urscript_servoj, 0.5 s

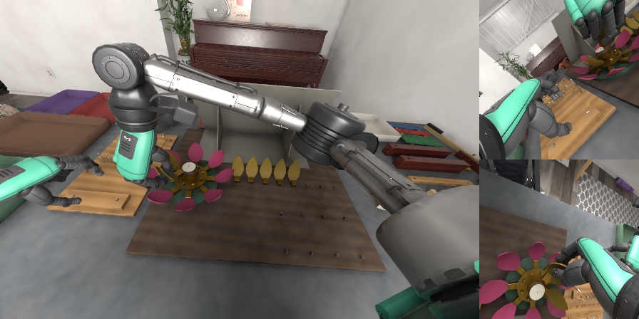R joints 94 13 -72 94 91 -98 -55, 441 48 137, 35 -27 -90, -62 65 -44, 0, tips 16 40 124, 22 54 125, 6 51 124, -11 43 56, -22 41 51. L joints 107 94 -107 127 96 -19 -16, 491 240 96, 33 -26 -91, -71 57 -42, 58, tips 15 -10 124, 24 -84 125, 6 -83 126, -10 -41 66, -21 -39 60. Torso joints 183. Base. Camera 173 -26 430, 67 -25 -70, -29 -95 6
servoj([1.6422, 0.2253, -1.2481, 1.6349, 1.5871, -1.7160, -0.9650]) # right
rq_move(255) # right
set_thumb([0.016, 0.040, 0.124]) # right
set_index([0.022, 0.054, 0.125]) # right
set_middle([0.006, 0.051, 0.124]) # right
set_ring([-0.011, 0.043, 0.056]) # right
set_little([-0.022, 0.041, 0.051]) # right
servoj([1.8614, 1.6424, -1.8673, 2.2130, 1.6840, -0.3372, -0.2779]) # left
rq_move(100) # left
set_thumb([0.015, -0.010, 0.124]) # left
set_index([0.024, -0.084, 0.125]) # left
set_middle([0.006, -0.083, 0.126]) # left
set_ring([-0.010, -0.041, 0.066]) # left
set_little([-0.021, -0.039, 0.060]) # left
set_torso([0.183])
set_base([0.000, 0.000, 0.0000])

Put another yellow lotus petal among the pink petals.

servoj([1.6531, 0.2324, -1.2817, 1.6354, 1.5956, -1.6901, -0.9702]) # right
rq_move(254) # right
set_thumb([0.017, 0.071, 0.108]) # right
set_index([0.020, 0.039, 0.118]) # right
set_middle([0.004, 0.034, 0.114]) # right
set_little([-0.021, 0.041, 0.051]) # right
servoj([1.8632, 1.6434, -1.8654, 2.2143, 1.6850, -0.3396, -0.2772]) # left
rq_move(99) # left
set_thumb([0.016, -0.010, 0.124]) # left
set_index([0.024, -0.085, 0.125]) # left
set_middle([0.006, -0.084, 0.126]) # left
set_little([-0.022, -0.040, 0.059]) # left
set_torso([0.182])
set_base([0.000, 0.000, -0.0002])
